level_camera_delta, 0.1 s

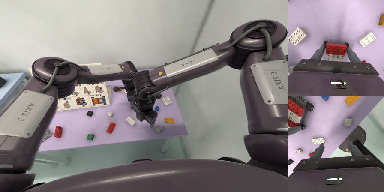R 6 533 236, 0 100 0, 75 0 -66, 80. L -82 616 425, 1 100 0, -12 0 99, 75. Base. Camera 666, 0 80 60, 100 0 0

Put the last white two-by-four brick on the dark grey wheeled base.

R500500500500500500500 L498495499500500500500 B500500500
